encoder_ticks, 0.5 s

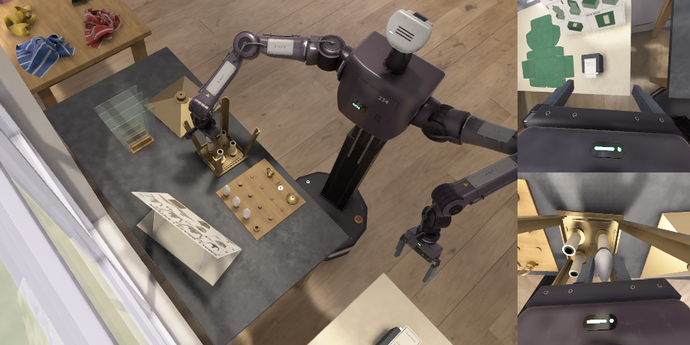R joints 82 62 -121 65 -64 13 -84, 407 -523 139, -19 0 -98, -2 -100 0, 33. L joints -2 120 -6 126 -54 -7 110, 450 424 397, 41 22 -88, -27 -90 -35, 110. Torso joints 944. Base. Camera 1126 221 1725, -40 -26 -88, -64 77 7
2980,2757,667,2787,1324,2198,1098,33,2020,3408,1979,3480,1429,1964,3301,110,944,0,0,2048

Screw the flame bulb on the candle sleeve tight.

2871,2814,830,2753,1325,2248,1626,26,2020,3408,1979,3479,1429,1964,3300,110,944,0,0,2048
